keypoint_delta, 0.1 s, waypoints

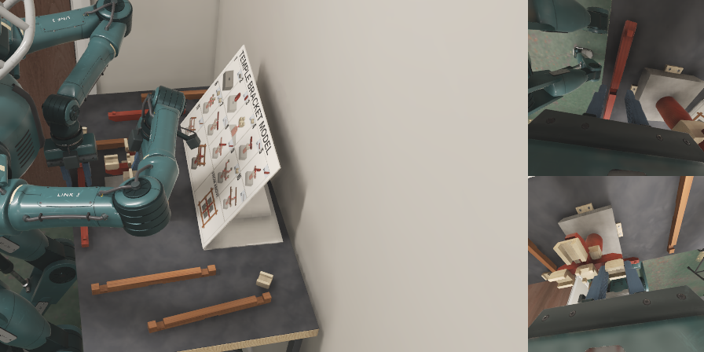R -148 1196 1096, -29 95 -8, 24 0 -97, 30. L -293 1293 1145, 12 99 -8, 97 -10 20, 34. Base. Camera 2200, 8 73 68, 99 -11 0

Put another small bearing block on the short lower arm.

R500503501501500495498500505 L501499500 B501500500
